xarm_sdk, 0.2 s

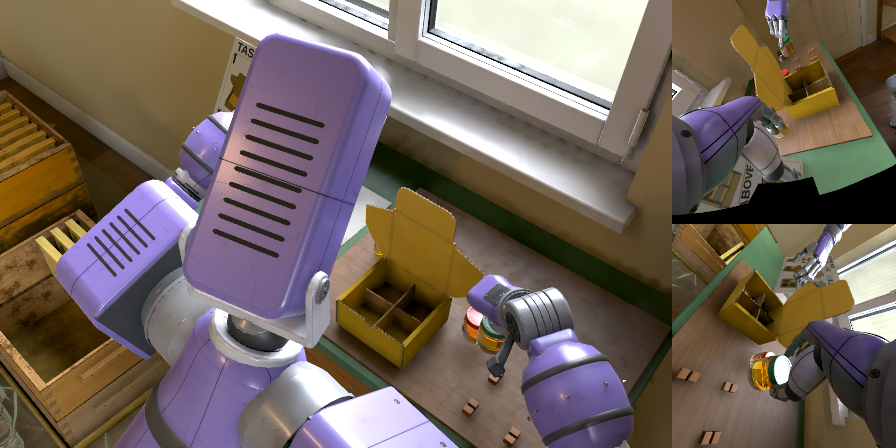R 495 -65 156, 42 -6 -91, 14 99 0, 28, tips 15 18 124, 16 76 125, 7 45 63, -10 43 55. L 458 341 143, 0 0 -100, -41 91 0, 73, tips 15 -3 124, 21 -90 125, 4 -91 125, -12 -91 122. Base. Camera -141 -379 1071, 47 51 -72, 74 -67 0
right.set_servo_cartesian([494.8, -65.2, 156.0, 179.9, 24.9, 171.6])
right.set_gripper_position(244)
right.move_thumb(14.8, 18.0, 124.4)
right.move_index(15.6, 76.3, 125.4)
right.move_middle(6.5, 44.9, 62.7)
right.move_ring(-10.3, 43.1, 55.5)
left.set_servo_cartesian([458.2, 341.0, 143.1, -179.9, 0.0, -155.6])
left.set_gripper_position(643)
left.move_thumb(15.1, -2.9, 124.1)
left.move_index(21.0, -90.2, 125.2)
left.move_middle(4.0, -90.7, 125.4)
left.move_ring(-12.4, -91.4, 121.6)
base.move(0.0, 0.0, 0.0)

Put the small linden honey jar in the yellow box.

right.set_servo_cartesian([473.6, -32.4, 156.1, 179.9, 24.9, 165.7])
right.set_gripper_position(108)
right.move_thumb(16.5, 42.0, 118.4)
right.move_index(17.6, 52.9, 120.4)
right.move_middle(6.5, 45.0, 62.8)
right.move_ring(-10.3, 43.2, 55.5)
left.set_servo_cartesian([458.1, 341.3, 143.0, -179.9, 0.0, -155.6])
left.move_thumb(15.1, -2.4, 124.6)
left.move_index(21.0, -90.4, 125.2)
left.move_middle(4.0, -90.1, 125.3)
left.move_ring(-12.5, -91.8, 121.6)
